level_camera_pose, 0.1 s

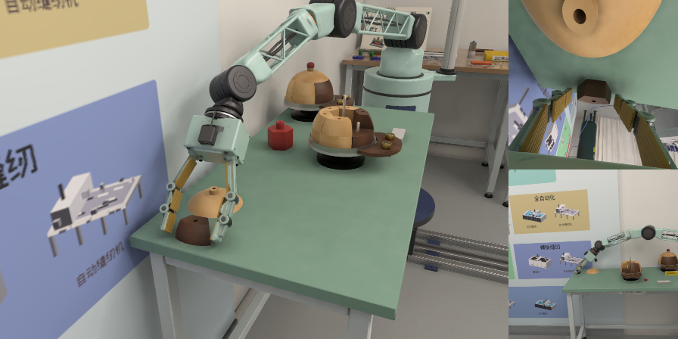R -139 480 739, -25 69 -68, 94 0 -35, 102. Base. Camera 512, -1 43 90, 100 2 0
R465620435475569432594500465102 B500500500

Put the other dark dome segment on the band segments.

R465621435475570432594500465102
